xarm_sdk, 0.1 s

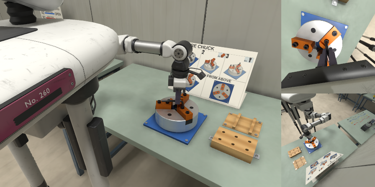R 550 -284 997, -1 1 -100, -97 -23 1, 7. Base. Camera -150 -406 1463, 79 33 -52, 36 -93 -4
arm.set_servo_cartesian([550.2, -283.5, 997.1, 179.5, 0.8, -76.9])
arm.set_gripper_position(57)
base.move(0.0, 0.0, 0.0)

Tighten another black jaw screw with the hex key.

arm.set_servo_cartesian([549.5, -284.0, 995.7, 179.6, 1.0, -75.3])
arm.set_gripper_position(2)
base.move(0.0, -0.1, 0.0)
